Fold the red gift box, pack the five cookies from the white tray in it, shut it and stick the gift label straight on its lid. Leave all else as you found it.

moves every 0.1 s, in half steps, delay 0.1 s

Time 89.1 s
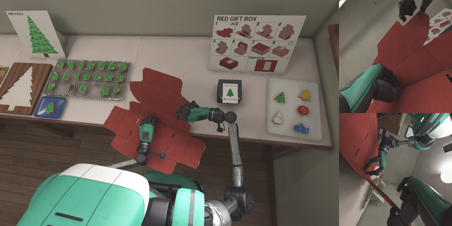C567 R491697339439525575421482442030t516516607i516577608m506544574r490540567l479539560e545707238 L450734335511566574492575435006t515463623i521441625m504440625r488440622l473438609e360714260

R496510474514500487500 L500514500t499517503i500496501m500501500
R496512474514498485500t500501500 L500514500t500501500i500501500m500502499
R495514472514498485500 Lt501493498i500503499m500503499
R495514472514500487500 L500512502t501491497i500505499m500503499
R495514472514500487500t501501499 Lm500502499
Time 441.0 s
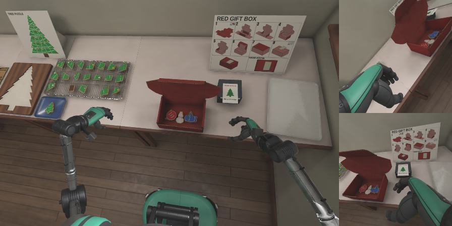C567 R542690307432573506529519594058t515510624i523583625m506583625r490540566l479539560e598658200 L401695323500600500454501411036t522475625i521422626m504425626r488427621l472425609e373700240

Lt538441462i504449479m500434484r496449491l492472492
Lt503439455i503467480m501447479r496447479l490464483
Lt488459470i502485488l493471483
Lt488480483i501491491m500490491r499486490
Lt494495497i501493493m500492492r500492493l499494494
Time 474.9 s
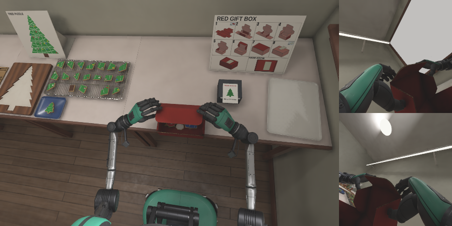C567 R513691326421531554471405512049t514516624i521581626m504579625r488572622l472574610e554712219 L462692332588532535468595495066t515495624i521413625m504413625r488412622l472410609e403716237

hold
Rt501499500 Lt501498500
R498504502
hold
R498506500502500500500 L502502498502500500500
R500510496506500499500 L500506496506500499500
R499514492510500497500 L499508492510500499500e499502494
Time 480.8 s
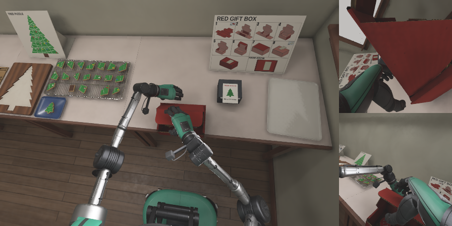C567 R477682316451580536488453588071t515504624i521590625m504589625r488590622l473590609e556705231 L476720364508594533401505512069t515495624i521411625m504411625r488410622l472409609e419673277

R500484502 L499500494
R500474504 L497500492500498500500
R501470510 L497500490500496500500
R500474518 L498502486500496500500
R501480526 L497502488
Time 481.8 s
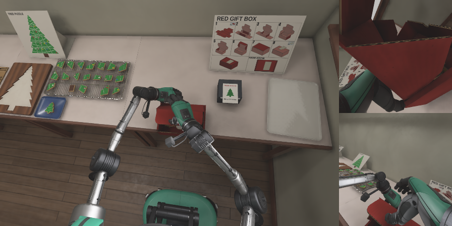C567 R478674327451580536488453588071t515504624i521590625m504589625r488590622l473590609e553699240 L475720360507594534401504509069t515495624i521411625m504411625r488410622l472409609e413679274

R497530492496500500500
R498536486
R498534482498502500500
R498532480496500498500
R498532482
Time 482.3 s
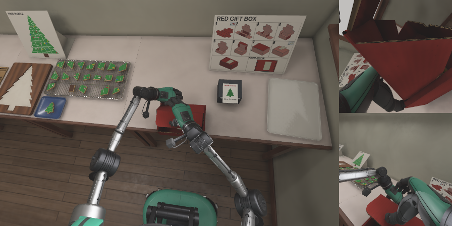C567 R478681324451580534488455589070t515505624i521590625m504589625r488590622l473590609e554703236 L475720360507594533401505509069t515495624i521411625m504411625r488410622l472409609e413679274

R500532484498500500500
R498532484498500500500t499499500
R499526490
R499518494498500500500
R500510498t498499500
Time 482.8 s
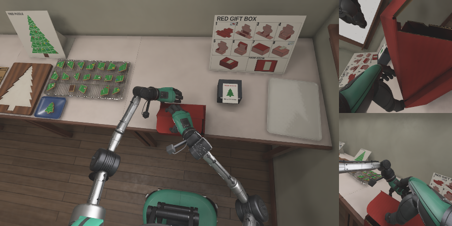C567 R477689320451581532488457590069t516505624i521590625m504589625r488590622l473590609e555706231 L475720360507594533401505509069t515495624i521411625m504411625r488410622l472409609e413679274

hold
hold
hold
R500504500
R500508502t498498500
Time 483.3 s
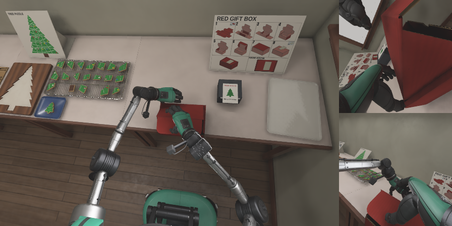C567 R477690320451581531488458590070t515505624i521590625m504589625r488590622l473590609e555706231 L475720360507594533401505509069t515495624i521411625m504411625r488410622l472409609e413679274

R499512506
R499514510
R499516510
R501516510500500498500
R501514512498500498500t499501501
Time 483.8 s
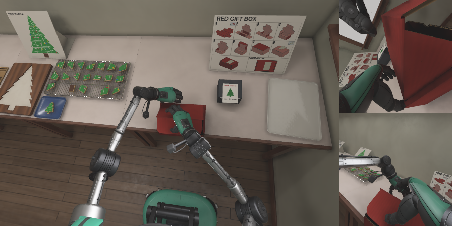C567 R477694322451582531488458590072t515502624i521590625m504589625r488590622l473590609e554707230 L475720360507594533401505509069t515495624i521411625m504411625r488410622l472409609e413679274

R500514514494500499500e501492510
R500512516492500499500t499502500
R502512516490500499500t499503500
R499510512488500497500
R499510510488500497500t498504500
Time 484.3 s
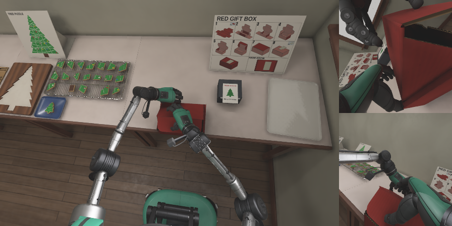C567 R477697326452585524487467593073t516501625i521590625m504589625r488590622l473590609e553704234 L475720360507594534401505509069t515495624i520411625m504411625r488410622l472409609e413679274

R499508510488500497500t498505500 Li501500500
R501508512488500499500
R501506510488500499500t498506500
R501506508490500497500
R501502508492500497500t497506500
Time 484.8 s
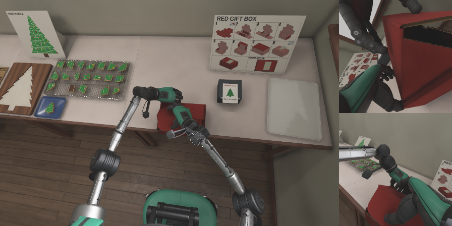C567 R477699327454588513487478597072t516503624i521590625m504589625r488590622l473590609e551702239 L475720360507594533401505509069t515495624i521411625m504411625r488410622l472409609e413679274

R501502506494500499500t497506500
hold
Rt497506500
hold
hold
R500502504 Li501499500
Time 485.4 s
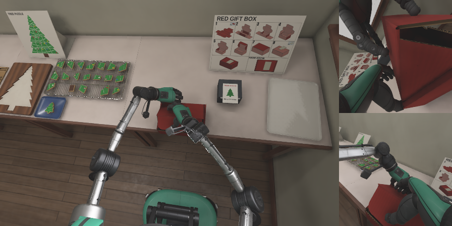C567 R477699328454588510487482597070t515504624i521590625m504589625r488590622l473590609e551701240 L475720360507594533401505509069t515495624i521411625m504411625r488410622l472409609e413679274

R501506506500500500500
R503510508496502500500
R503514508496502498500 Li502500500
R501516508496500498500
R499518508
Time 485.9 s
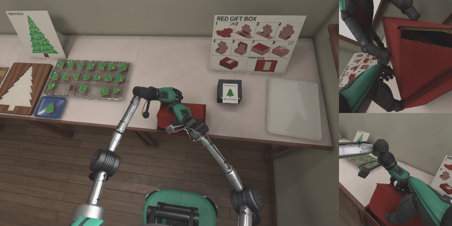C567 R478702329455589508487485598069t515505624i521590625m504589625r488590622l473590609e550700241 L475720360507594533401505509069t515495624i521411625m504411625r488410622l472409609e413679274

R501518506 L500500500500500500500i501500500
R500518502502500500500
R500514500504500500500
R500510500504500502500
R502508500
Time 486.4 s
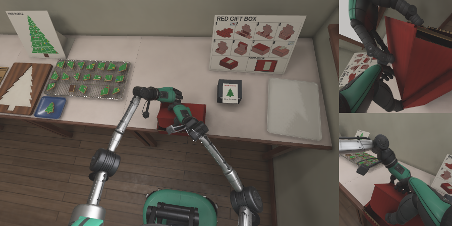C567 R478704330454588510487483598071t515504624i521590625m504590625r488590622l473590609e550702239 L475720360507594533400505509069t515495624i521411625m504411625r488410622l472409609e413679274

hold
R500506500r499500500
Rm500498500
hold
R500506500502500500500
R502508500504500500500m500497500r500499500
R502512498506500499500
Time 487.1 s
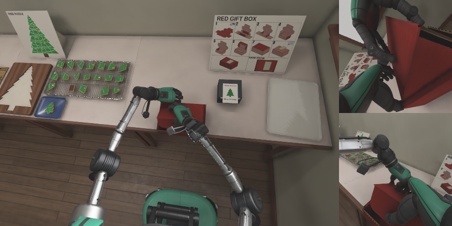C567 R478705330454588511487481597071t515504624i521590625m504590625r487591622l473590609e550702238 L475720360507594533400505509069t515495624i521411625m504411625r488410622l472409609e413679274

R502514496508500501500
R501514494510500501500 Li500501500
R501514494510500501500m499497501r500499500
R501514494510500501500
R502514496510500503500
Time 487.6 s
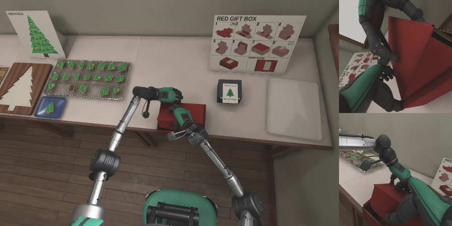C567 R478707329454587518487474596070t515505624i521590625m504590625r487590622l473590609e552705234 L475720360507594533400505509069t515495624i521411625m504411625r488410622l472409609e413679274

R502514496510500503500t498504500 Li501500500
R502514496508500501500r500498500
R500514496506500501500
R502510496504500500500m499496499
R502508498502500500500
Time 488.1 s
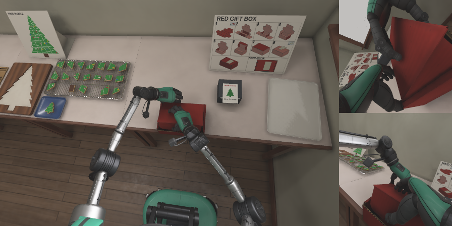C567 R478709328452584526488465593070t515505624i521590625m504590626r487590621l473590609e553708229 L475720360507594533400505509069t515495624i521411625m504411625r488410622l472409609e413679274

Rt498504500
hold
Rt498504500m500495500
hold
R502502498496500500500
R502498496492500499500r500498500
R502496496488500497500
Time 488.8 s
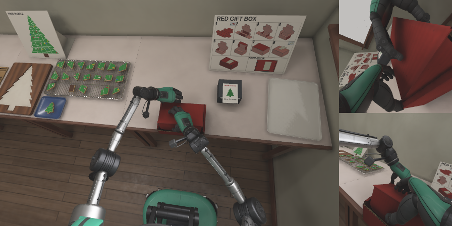C567 R478710327452584526488464593071t515504624i521590625m504590625r487590621l473590609e553708229 L475720360507594533400505509069t515495624i521411625m504411625r488410622l472409609e413679274

R499494494484500498500r500497500 Li500500501
R499494492482500498500m499494499
R499492492480500498500t499505500m499493499
R499492492480500498500 Li500500499
R499492492482500498500t501504500m500494500r500496501
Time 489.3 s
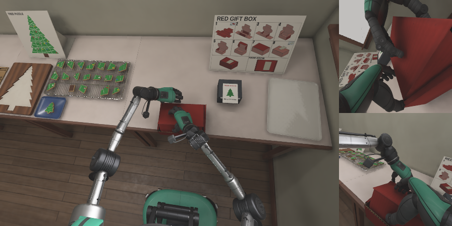C567 R478708325454587515487477597070t513504624i521590625m504590625r488591621l473590609e552705233 L475720360507594533401505509069t515495624i521411626m504411625r488410622l472409609e413679274

R499494492481500496500
R497496494481500496500
R497498494480500498500t501501500
R497500492480500498500m500498500r499498500
R497502492482500498500
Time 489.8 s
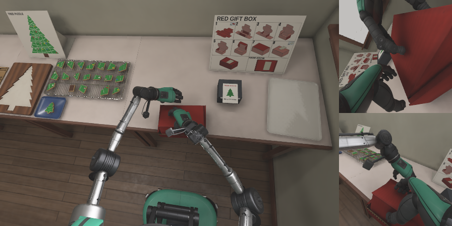C567 R478706323456590499487495599066t514507624i521590625m504586625r488589622l473590609e550701240 L475720360507594533401505509069t515495624i521411625m504411625r488410622l472409609e413679274

R497502490482500498500t501498500m500499500 L500498500
R497504490482500498500m500501500 L501492506
R497506490482500498500t500497500m500503500 L500482514
R497510490484500498500m500504500 L498468520
R497514490484500498500 L496456521
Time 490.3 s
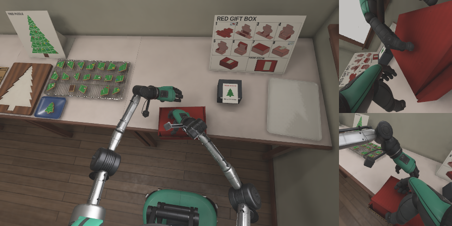C567 R477706321458589485487510599069t515505624i521590625m504587625r488590622l473590609e548699243 L475718362507594533401505509069t515495624i521410625m504411625r488410622l472409609e416675276

R497516488488500497500 L494448517
R497516490490500499500 L490446513
R499512494 L491454507
R500508496496500500500 L494468501
L496484500
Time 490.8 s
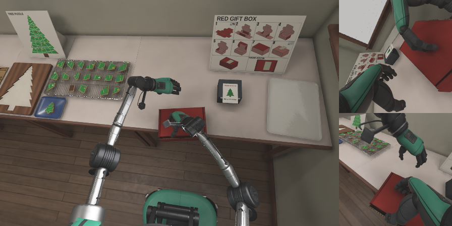C567 R477709319459588478487518598070t515504624i521590625m504589625r488589622l473590609e547699244 L474705366508594533401505509069t515495624i521410625m504411625r488410622l472409609e417668278

R500506498
R500504498498500500500
Rr499499500
hold
R500502502 L498498498500498500500
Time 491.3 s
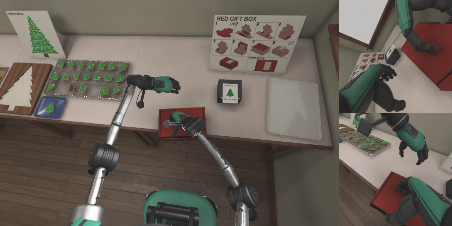C567 R477709318459588478487519597070t515504624i521590625m504589625r488589621l473590609e547699244 L473704366507594533401505509069t515495624i521410625m504411625r488410622l472409609e417668278

R501504506 L491498495500496502500
R501506510 L485498492502494504500e467512496
R502506518r499501501 L481496490503490506500
R503504522r499503501 L474494487503486508500
R503504524r499505501 L472494485503486508500
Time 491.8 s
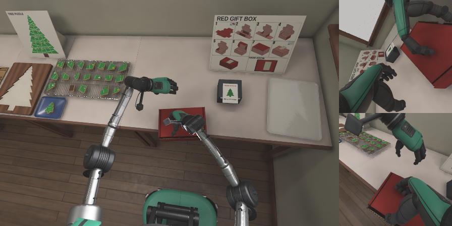C567 R477710321459588477487519597070t515504624i521590625m504589625r488585622l473590609e546697245 L469703363501593536400500501069t515495624i521410625m504411625r488410622l472409609e408671277

R503504526r499506500 L470492487503486508500
R501504526r499507500 L470492487503486510500
R503506526r499508500 L470492487503486510500
R503506528 L470494487503486508500
R503506528r499509500 L468494488503486508500
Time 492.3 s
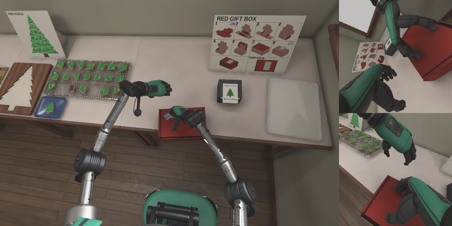C567 R478710327459588477487519597070t515504624i521590625m504589625r488586622l473590609e544695247 L461701360490592538401493489069t515495624i521410625m504411625r488410622l472409609e400674274

R501506528r498510500e500482514 L470494487503486508500
R501506528r498511499 L476496489503486508500
R503506528r498511499e502480516 L483496492503490506500
R503506526 L489498495500494504500
R505506522r498509500
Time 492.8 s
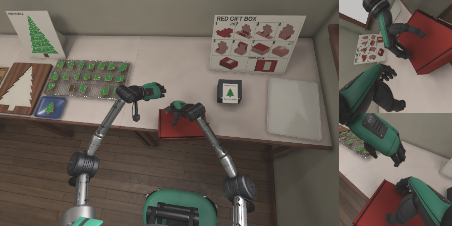C567 R478710334459588477487519597070t515504624i521590625m504589625r488590621l473590609e543690252 L454700357480590539403488478069t515495624i521410625m504411625r488410622l472409609e392675272

R502506514 L498500502
hold
Rr497506500
hold
Rr497504501
hold
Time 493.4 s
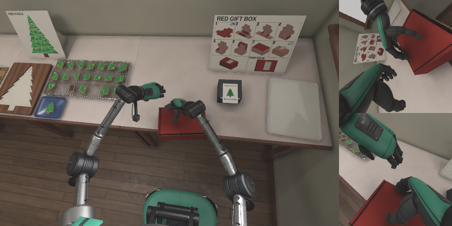C567 R478710336459588478487518597070t515504624i521590625m504589625r488593621l473590609e542689253 L454700357479590539403487478069t515495624i521410625m504411625r488410622l472409609e392675272

R502510502r497503501
L502500504
hold
Rr497504500
L500502502
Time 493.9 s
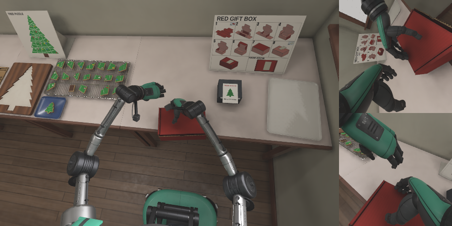C567 R478710336459589478487518597070t515504624i521590625m504589625r488591622l473590609e543689253 L454699357479590539403487478069t515495624i521410625m504411625r488410622l472409609e393675272

hold
hold
R502508500
R502508498
R502506496
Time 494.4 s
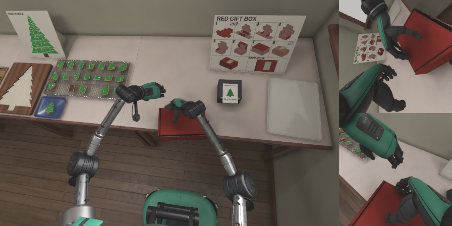C567 R478710335459588478487518597070t515504624i521590625m504589625r487590622l473590609e543690252 L454700357479590539403487478069t515495624i521410625m504411625r488410622l472409609e393675272

R501504494r498505500
R501502494
R501498494
R501496492
R501494492
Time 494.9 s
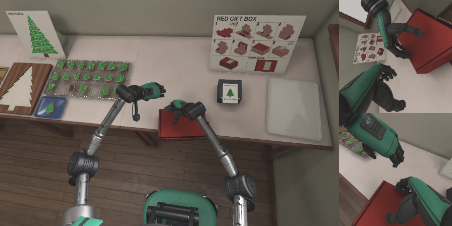C567 R478709333459588477487519597070t515504624i521590625m504589625r486593622l473590609e544690252 L454700357479590539403487478069t515495624i521410625m504411625r488410622l472409609e393675272

R501492492r500499500
R501492490r502497500
R499492488r502496500
R499494490
R501494494
